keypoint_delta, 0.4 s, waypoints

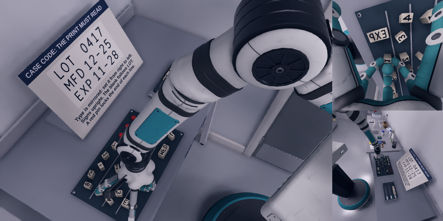R -84 820 266, -5 100 -7, 8 7 99, 88, tips 0 -119 127, 112 -36 129, 10 13 147, 13 -17 94, -16 -6 147. Base. Camera 849, 0 83 55, 100 0 0

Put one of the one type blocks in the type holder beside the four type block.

R500487500500501515498499485t500500500i500500500m494496497r500500501l506504496 B500500500
